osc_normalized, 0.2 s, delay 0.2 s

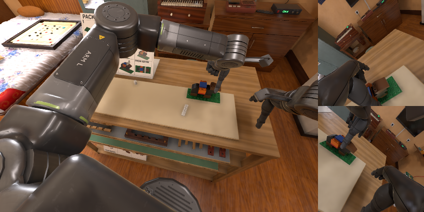R 501 -139 111, 0 0 -100, 97 24 0, 96, tips 15 -12 123, 21 106 124, 4 106 125, -13 107 122, -28 104 102. L 589 30 122, 0 0 -100, -97 -22 0, 71, tips 16 12 123, 15 -106 124, 6 -44 75, -10 -40 66, -21 -39 59. Base. Head 28 50. Camera 98 35 533, 51 30 -81, 47 -88 -4

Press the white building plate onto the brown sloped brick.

[0.000, 0.000, 0.000, 0.000, 0.000, 0.000, -1.00, 0.000, 0.000, 0.000, 0.000, 0.000, 0.000, 0.000, 0.000, 0.000, 0.000, 0.000, 0.000, 0.000, 0.000, 0.000, -0.093, 0.061, -0.039, 0.003, 0.001, -0.312, -0.03, 0.004, -0.056, -0.010, 0.000, 0.042, -0.013, 0.000, 0.000, 0.000, 0.000, 0.000, 0.000, 0.000, 0.000, 0.000, 0.000, 0.000, 0.000, 0.000, 0.000]
